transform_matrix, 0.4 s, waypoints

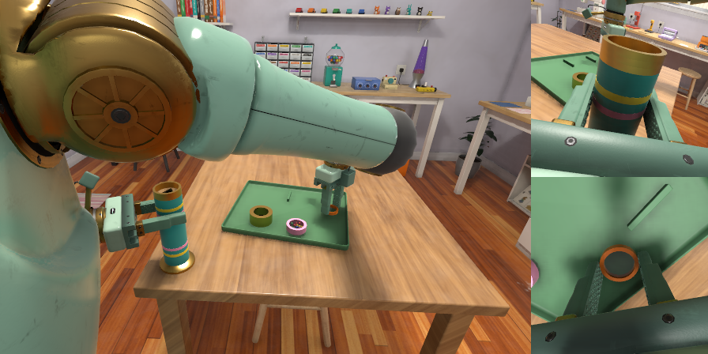R 398 -647 780, 0 0 -100, 42 -91 0, 40. L 337 -265 876, 9 -100 0, -100 -9 0, 48. Camera -165 -269 1192, 84 -29 -45, -32 -95 2
right matrix: 0.906 0.422 -0.001 0.398 0.422 -0.906 -0.003 -0.647 -0.002 0.003 -1.000 0.780; gripper: 0.040
left matrix: -0.002 -0.996 0.087 0.337 0.002 -0.087 -0.996 -0.265 1.000 -0.002 0.002 0.876; gripper: 0.048

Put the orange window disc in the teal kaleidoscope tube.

right matrix: 0.906 0.423 -0.001 0.395 0.422 -0.906 -0.003 -0.637 -0.002 0.002 -1.000 0.826; gripper: 0.037
left matrix: -0.003 -0.996 0.087 0.337 0.003 -0.087 -0.996 -0.265 1.000 -0.003 0.003 0.877; gripper: 0.043
